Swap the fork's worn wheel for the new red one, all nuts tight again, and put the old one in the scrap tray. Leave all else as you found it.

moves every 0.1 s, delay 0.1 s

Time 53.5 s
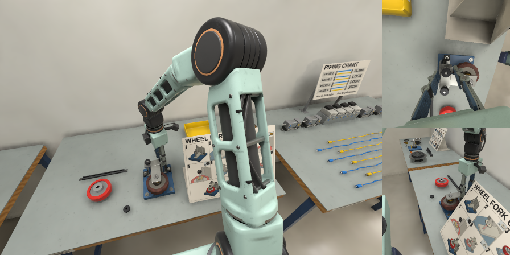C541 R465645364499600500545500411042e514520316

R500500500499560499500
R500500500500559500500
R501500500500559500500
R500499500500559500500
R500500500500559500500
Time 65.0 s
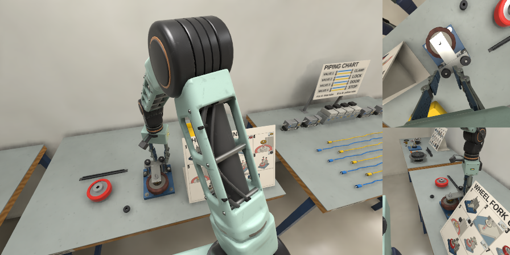C541 R465645364500600500402500521042e498518306

R500500500500558500500
R500500500500560500500
R500500500500560500500
R500500500500559500500
R500500500500550500473
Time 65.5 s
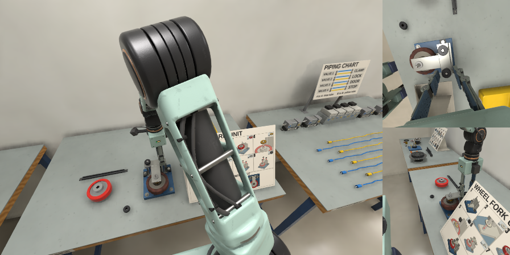C541 R465645364500600500477500597042e491518302

R500500500500508500500
R500500500500464500500
R501500500500445500500
R500500499500440500500
R500500500500440500500
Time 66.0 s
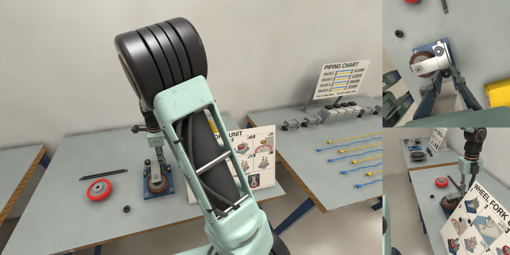C541 R465645364500600500471500596026e491518302

R500500500500442500500
R500500500500441500500
R500500500500440500500
R500500500500441500500
R500499500500440500500
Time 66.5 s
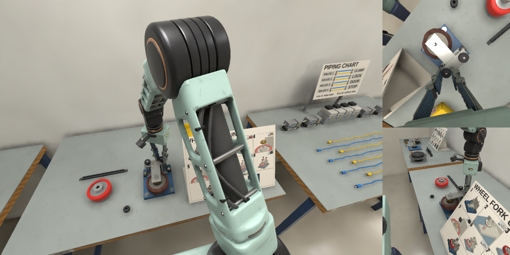C541 R465645364500600500401500515026e499518307

R499499500500441500500
R499499500500442500500
R499499500500441500500
R499499500500440501500
R498499500500440501500
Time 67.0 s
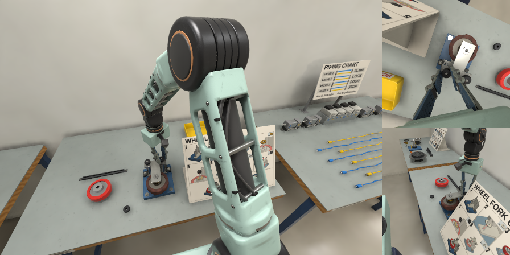C541 R465645364500600500443500418026e506518311

R498499499500441500500
R498499499500441500500
R498499499500442501500
R498499499500441501500
R498499499500441501500
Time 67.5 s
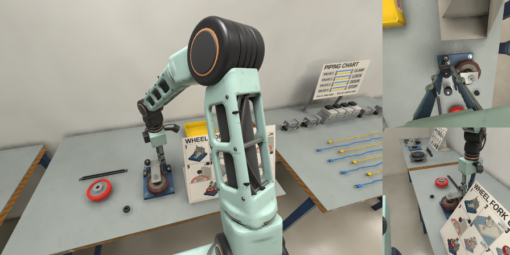C541 R465645364500600500550500413026e513520316

R498499498500440501500
R499499498500441500500
R499499498499441500500
R499499498499445500500
R499499498500465500500
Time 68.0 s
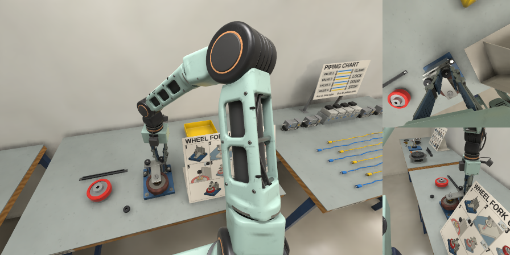C541 R465645364500600500600500506026e522523322

hold
R499499498499498500500
hold
hold
R500500498500526500516
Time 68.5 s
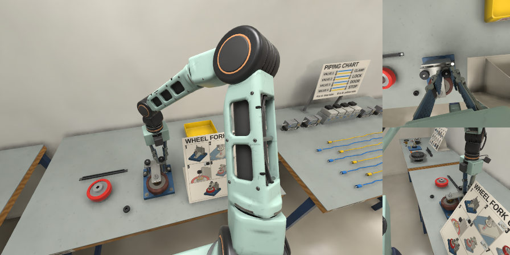C541 R465645364500600500593500537026e524524323

R500500498500550500500
R499500498499559500500
R500499500499560500500
R501500501500560500500
R500500500500559500500
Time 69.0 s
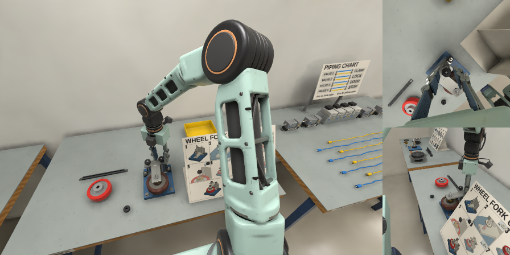C541 R465645364500600500591500458042e518521319

R500500499500559500500
R500499500500559500500
R500500500500559500500
R501500501500559500500
R501500500500558500500
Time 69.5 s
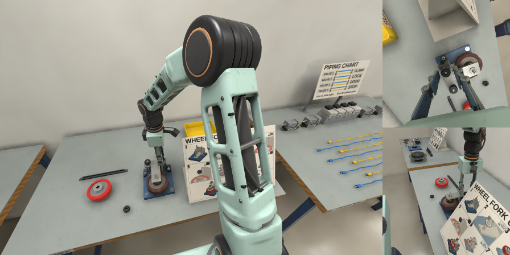C541 R464645364500600500500500400042e510518313

R500500500500559500500
R499500500499559500500
R500500500499559500500
R500500500500559500500
R500500500500559500500
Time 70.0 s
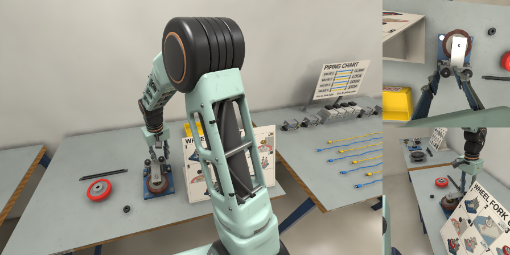C541 R465645364499600500410499456042e503518309

R500500500500559500500
R500500500500559500500
R500500500500558500500
R500500500500558499500
R500500500500559500500
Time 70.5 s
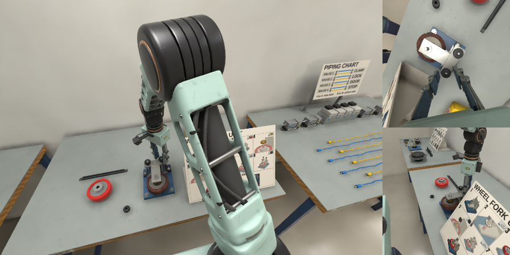C541 R465645364499600500421499561042e496518304

R500500500500560500500
R500500500500559500500
R500500500500551500473
R500500500500509500500
R500500500500464500500
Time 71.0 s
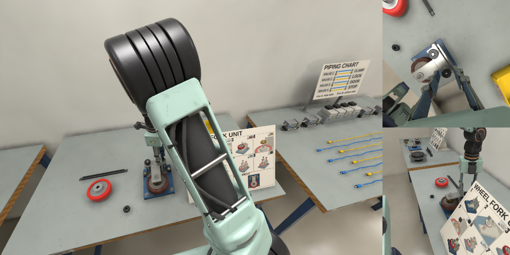C541 R465645364500600500517500599041e488519300

R501500500500445500500
R500500500500441500500
R500500500500440500500
R500500500500441500500
R500500500500441500500
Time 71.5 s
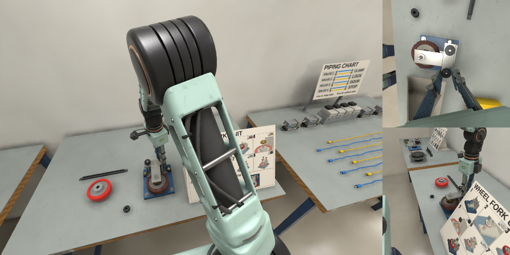C541 R465645364500600500432500573026e494518304

R500500500500441500500
R499500500500441500500
R499500500500441500500
R499500500500442500500
R499500500500441500500
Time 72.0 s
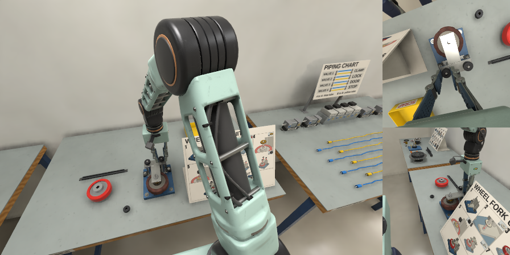C541 R465645364500600500404500471026e501517308

R499500500500441500500
R499500500500440500500
R498500500500441500500
R498499500500441501500
R498499499500442501500
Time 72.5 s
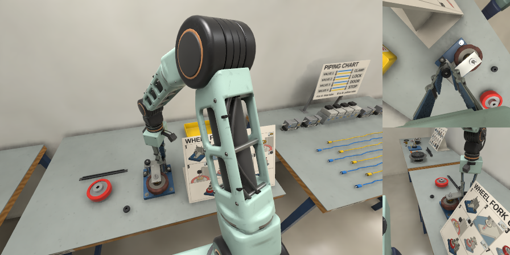C541 R465644364500600500496500400026e510519314

R498499499500441500500
R498498499500440500500
R498498499500441501500
R498497499499441501500
R499497499499441500500
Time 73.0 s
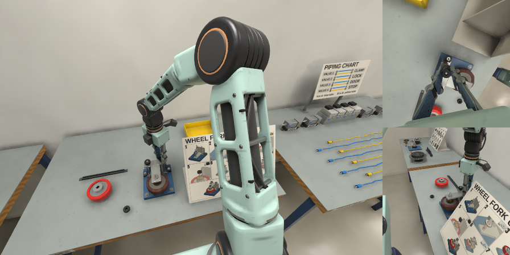C541 R465644364500600500582500443026e516520318

R499499499500442500500
R499499499500445501500
R500499499499465501500
hold
R500500499500499500500
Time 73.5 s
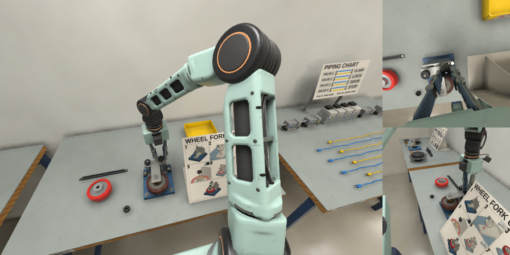C541 R465643364500600500593500536026e524524323

hold
R499499499
R499492499
R497483498500502500500
R489476496500512500500
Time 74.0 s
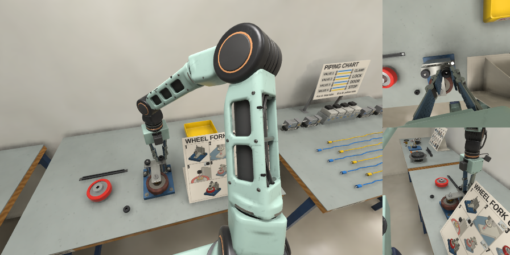C541 R465642364500600500593500537026e525523322

R479476494500524500500
R468485492499537500500
R462494490499547500500
R458503489500552500500
R459510489501553500500
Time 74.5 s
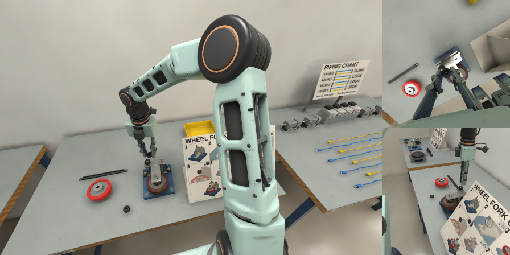C541 R451633360500600499599500484026e515520317

R463516489500553500500
R466521490500553500500
R469528491501554501500
R473533492501554501500
R479536494500553501500
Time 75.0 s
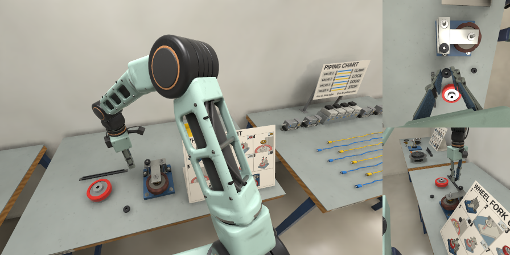C541 R432643355500600500539500408026e495526316

R484538496500552500500
R489540497500550500500
R493538498501545501500
R497532499501531501500
R499526500500517500500
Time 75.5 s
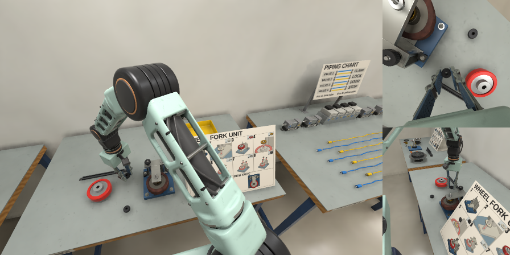C541 R424664352500600500448500415026e478536316

R500517500500507500500
R501511500500502500516
R500504499
hold
hold
